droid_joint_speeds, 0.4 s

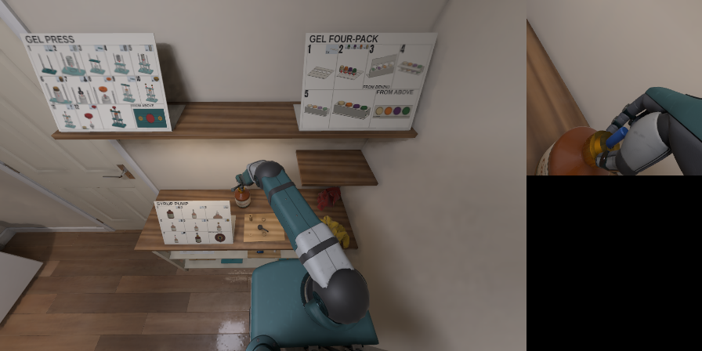R joints -25 79 67 -3 4, 670 300 991, -2 3 -100, 93 37 -1, 14, tips 13 27 125, 18 66 125, 7 44 70. Torso joints 965. Base. Camera 17 171 1912, 63 -1 -78, -2 -100 0

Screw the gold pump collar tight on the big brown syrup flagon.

[0.00, 0.01, -0.01, 0.01, 0.00, 0.78, -0.013, -0.058, 0.014, -0.006, 0.057, 0.014, 0.000, 0.000, 0.000, 0.000, 0.000, 0.000, 0.000]
